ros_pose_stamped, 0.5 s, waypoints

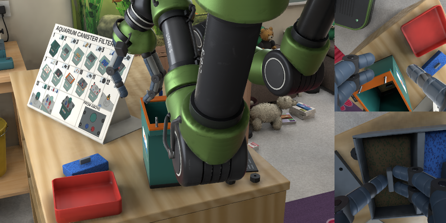R 549 -511 96, -1 2 -100, -62 78 2, 6, tips 0 -12 145, 12 12 146, -12 11 147. L 454 -63 296, 0 0 -100, 98 21 0, 40, tips 0 30 146, 12 -28 146, -12 -28 147. Base. Camera -134 695 672, 51 -76 -40, -83 -55 -2
right_pose: {position: {x: 0.5494, y: -0.5111, z: 0.0963}, orientation: {x: 0.330, y: -0.944, z: -0.009, w: 0.001}}
right_gripper: {position: 0.0064}
right_thumb: {thumb_x: 0.0000, thumb_y: -0.0121, thumb_z: 0.1454}
right_index: {index_x: 0.0115, index_y: 0.0115, index_z: 0.1464}
right_middle: {middle_x: -0.0115, middle_y: 0.0113, middle_z: 0.1466}
left_pose: {position: {x: 0.4540, y: -0.0631, z: 0.2957}, orientation: {x: 0.627, y: 0.779, z: 0.003, w: 0.000}}
left_gripper: {position: 0.0401}
left_thumb: {thumb_x: 0.0000, thumb_y: 0.0295, thumb_z: 0.1458}
left_index: {index_x: 0.0115, index_y: -0.0276, index_z: 0.1465}
left_middle: {middle_x: -0.0115, middle_y: -0.0277, middle_z: 0.1466}
base: {forward: 0.0000, left: 0.0000, turn_left: 0.000}

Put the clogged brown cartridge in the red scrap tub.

right_pose: {position: {x: 0.5494, y: -0.5111, z: 0.0966}, orientation: {x: 0.330, y: -0.944, z: -0.009, w: 0.001}}
right_gripper: {position: 0.0000}
right_thumb: {thumb_x: 0.0000, thumb_y: 0.0106, thumb_z: 0.1341}
right_index: {index_x: 0.0115, index_y: -0.0057, index_z: 0.1393}
right_middle: {middle_x: -0.0115, middle_y: -0.0064, middle_z: 0.1393}
left_pose: {position: {x: 0.4540, y: -0.0631, z: 0.2958}, orientation: {x: 0.627, y: 0.779, z: 0.002, w: 0.000}}
left_gripper: {position: 0.0407}
left_thumb: {thumb_x: 0.0000, thumb_y: 0.0299, thumb_z: 0.1456}
left_index: {index_x: 0.0115, index_y: -0.0284, index_z: 0.1465}
left_middle: {middle_x: -0.0115, middle_y: -0.0282, middle_z: 0.1466}
base: {forward: 0.0001, left: 0.0000, turn_left: 0.000}
